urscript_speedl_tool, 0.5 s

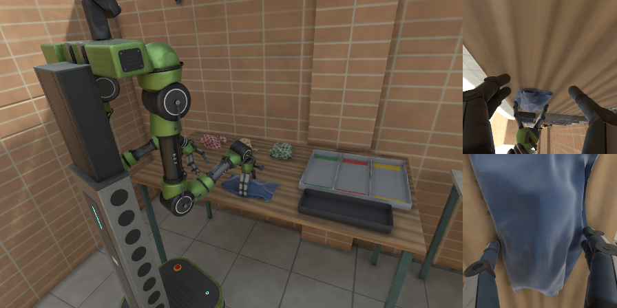R 28 748 1075, 0 100 0, -43 0 -90, 126, tips 0 -75 146, 12 74 146, -12 74 146. L -215 700 1209, 48 85 -23, 41 1 91, 92, tips 0 55 145, 12 -54 147, -12 -54 147. Base. Camera 771, -4 47 88, 100 8 0

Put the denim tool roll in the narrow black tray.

speedl(in_tool([0.001, 0.000, 0.001, 0.00, 0.00, 0.00]), a=5) # right
rq_move(16) # right
set_thumb([0.000, 0.020, 0.006]) # right
set_index([0.000, -0.017, 0.006]) # right
set_middle([0.000, -0.015, 0.006]) # right
speedl(in_tool([0.000, 0.000, 0.000, 0.00, 0.00, 0.00]), a=5) # left
rq_move(67) # left
set_thumb([0.000, 0.000, 0.000]) # left
set_index([0.000, 0.000, 0.000]) # left
set_middle([0.000, 0.000, 0.000]) # left
set_base([0.000, 0.000, 0.000])
